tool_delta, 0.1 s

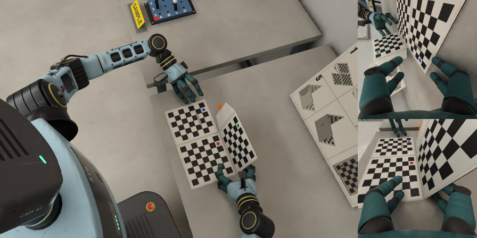R 133 908 242, -15 55 82, 98 -3 20, 58, tips 19 -37 131, 19 37 131, -19 36 131, -19 -37 131. L 10 896 504, 56 50 -66, -32 87 38, 56, tips 19 36 131, 19 -37 131, -19 -37 131, -19 36 131. Base. Camera 938, -4 91 42, 100 4 0

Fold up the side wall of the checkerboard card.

R494500506498500498499t500500500i500498500m500501500r500500501 L502495506500500500502t500501500i500500500m500500500r500501500 B500500500
